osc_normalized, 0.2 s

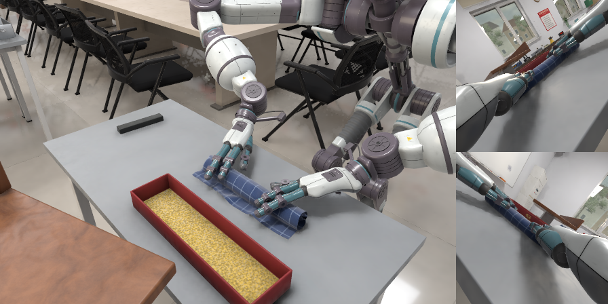R 765 -34 747, 36 15 -92, 85 34 39, 35, tips 73 128 92, 38 176 120, 6 189 126. L 764 205 746, 37 -15 -92, -85 34 -39, 35, tips 73 -128 92, 37 -177 120, 6 -189 126. Base. Camera 1303 580 1363, -54 -64 -55, -76 65 -2

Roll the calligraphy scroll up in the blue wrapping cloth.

[0.000, 0.000, 0.000, 0.000, 0.000, 0.000, 0.46, 0.000, 0.000, 0.000, 0.000, 0.000, 0.000, 0.000, 0.000, 0.000, 0.000, 0.000, 0.000, 0.000, 0.000, 0.000, 0.46, 0.000, 0.000, 0.000, 0.000, 0.000, 0.000, 0.000, 0.000, 0.000, 0.000, 0.000, 0.000]
